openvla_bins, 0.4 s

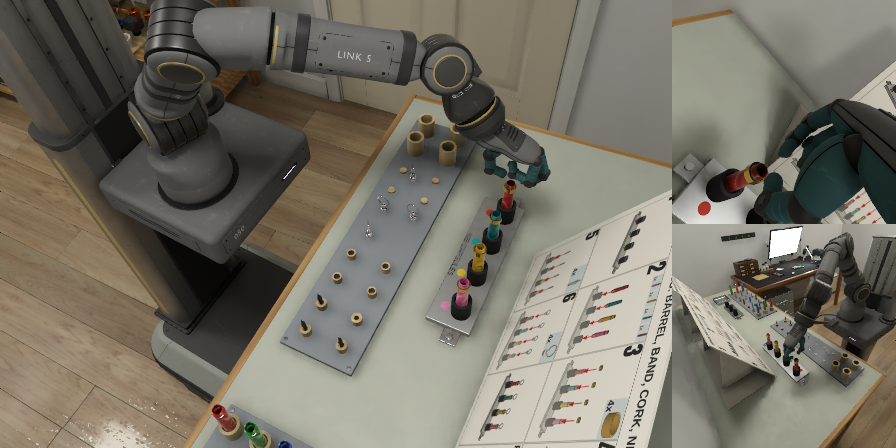R 251 -60 854, 12 58 80, 87 33 -36, 10, tips 15 22 91, 16 53 92, 5 37 58. Base. Camera 1636, -12 -58 -80

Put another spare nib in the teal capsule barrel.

67 151 111 128 128 128 31 128 130 128 128 128 128 128 128 130 128 128 128
